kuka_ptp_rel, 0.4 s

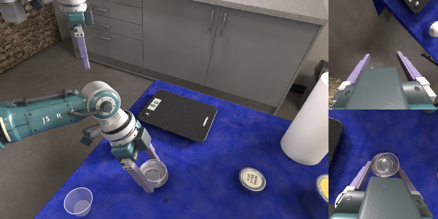R joints -4 41 -8 96 23 -67 44, 336 -380 34, 37 -21 -91, -49 -87 0, 67. L joints 49 2 -68 106 52 -115 87, 241 -22 161, 0 0 -100, 0 -100 0, 80. Torso joints 699. Camera 240 -651 499, 29 68 -67, 94 -35 5

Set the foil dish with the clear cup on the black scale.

R: PTP_REL {A1 -0.10, A2 1.90, A3 1.74, A4 4.80, A5 1.91, A6 -4.66, A7 0.74}
R: GRIP(65.1)
